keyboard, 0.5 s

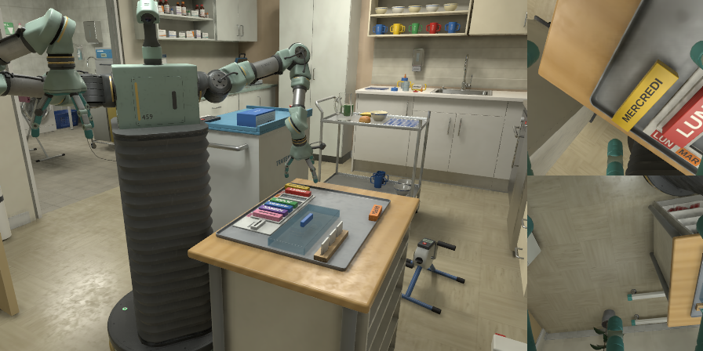R -488 192 967, 0 100 0, 93 0 37, 142, tips 0 -82 147, 71 41 147, -71 41 147. L 174 500 1569, 19 93 30, 49 18 -86, 138, tips 0 77 146, 67 -38 146, -67 -39 146. Base. Camera 584, 0 31 95, 100 0 0

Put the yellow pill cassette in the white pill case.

L> a13 f14 w9 e1
